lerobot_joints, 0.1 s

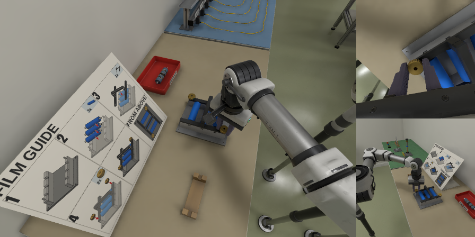R joints -84 95 87 135 84 89 61, 567 99 67, 0 0 -100, 93 -36 0, 26. Torso joints 601. Base. Camera 590 430 576, 22 -52 -82, -94 -33 -4
{"j1.pos": -84.5, "j2.pos": 94.6, "j3.pos": 86.6, "j4.pos": 134.7, "j5.pos": 84.3, "j6.pos": 89.1, "j7.pos": 61.0, "grip.pos": 24, "t1.pos": 601.0, "forward.pos": 0.0, "left.pos": 0.0, "turn_left.pos": 0.0}

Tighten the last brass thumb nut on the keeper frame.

{"j1.pos": -84.5, "j2.pos": 94.7, "j3.pos": 86.5, "j4.pos": 134.7, "j5.pos": 84.2, "j6.pos": 89.2, "j7.pos": 61.0, "grip.pos": 38, "t1.pos": 601.1, "forward.pos": -0.1, "left.pos": 0.1, "turn_left.pos": 0.0}
